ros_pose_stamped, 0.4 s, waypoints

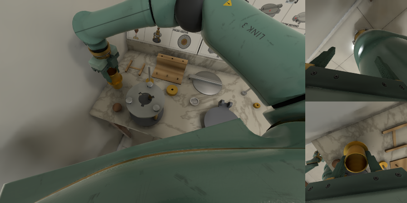R 499 71 936, 0 0 -100, 76 -65 0, 51. L 119 235 468, 0 0 -100, 0 -100 0, 110. Base. Head -15 64. Camera 127 -16 1351, 42 -11 -90, -26 -97 0
right_pose: {position: {x: 0.4988, y: 0.0706, z: 0.9356}, orientation: {x: 0.907, y: 0.421, z: 0.001, w: 0.002}}
right_gripper: {position: 0.0513}
left_pose: {position: {x: 0.1185, y: 0.2347, z: 0.4681}, orientation: {x: 1.000, y: 0.000, z: -0.001, w: 0.000}}
left_gripper: {position: 0.1100}
base: {forward: 0.0000, left: 0.0000, turn_left: 0.000}
head: {pan: -0.261, tilt: 1.116}

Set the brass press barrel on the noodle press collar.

right_pose: {position: {x: 0.4936, y: 0.0671, z: 1.0339}, orientation: {x: 0.888, y: 0.460, z: 0.000, w: 0.001}}
right_gripper: {position: 0.0433}
left_pose: {position: {x: 0.1185, y: 0.2347, z: 0.4682}, orientation: {x: 1.000, y: 0.000, z: -0.001, w: 0.000}}
base: {forward: 0.0002, left: -0.0001, turn_left: 0.000}
head: {pan: -0.261, tilt: 1.114}
